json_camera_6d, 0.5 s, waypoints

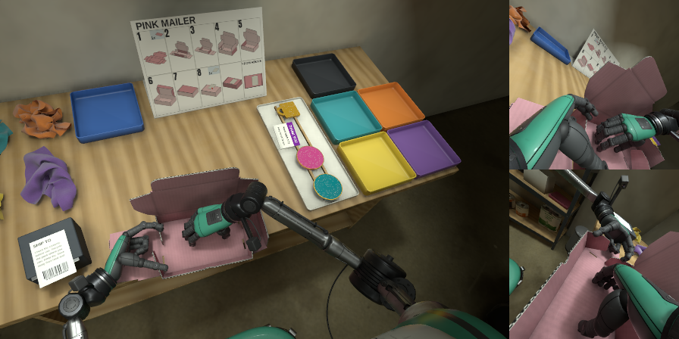R -127 190 855, -14 52 84, -97 11 -23, 73, tips 15 2 124, 21 88 125, 4 91 125, -12 91 122, -28 93 108. L -236 178 782, 92 -13 36, 31 82 -48, 87, tips 11 21 119, 23 -80 125, 6 -81 125, -10 -40 65, -22 -39 59. Base. Camera 1654, 13 -52 -84
{"right": {"position": [-0.127, 0.190, 0.855], "rotation": [0.216, 0.848, -0.484, -0.966, 0.113, -0.233], "gripper": 0.073, "thumb": [0.015, 0.002, 0.124], "index": [0.021, 0.088, 0.125], "middle": [0.004, 0.091, 0.125], "ring": [-0.012, 0.091, 0.122], "little": [-0.028, 0.093, 0.108]}, "left": {"position": [-0.236, 0.178, 0.782], "rotation": [0.232, -0.559, -0.796, 0.311, 0.818, -0.484], "gripper": 0.087, "thumb": [0.011, 0.021, 0.119], "index": [0.023, -0.080, 0.125], "middle": [0.006, -0.081, 0.125], "ring": [-0.010, -0.040, 0.065], "little": [-0.022, -0.039, 0.059]}, "base": [0.000, 0.000, 0.000]}

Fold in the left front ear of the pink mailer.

{"right": {"position": [-0.127, 0.195, 0.863], "rotation": [0.217, 0.845, -0.489, -0.966, 0.113, -0.234], "gripper": 0.071, "thumb": [0.015, 0.004, 0.124], "index": [0.021, 0.090, 0.125], "middle": [0.004, 0.090, 0.125], "ring": [-0.013, 0.091, 0.122], "little": [-0.028, 0.093, 0.108]}, "left": {"position": [-0.238, 0.179, 0.787], "rotation": [0.229, -0.565, -0.793, 0.312, 0.814, -0.490], "gripper": 0.073, "thumb": [0.012, 0.007, 0.124], "index": [0.023, -0.081, 0.125], "middle": [0.004, -0.083, 0.125], "ring": [-0.010, -0.040, 0.065], "little": [-0.022, -0.039, 0.059]}, "base": [0.000, 0.000, 0.000]}
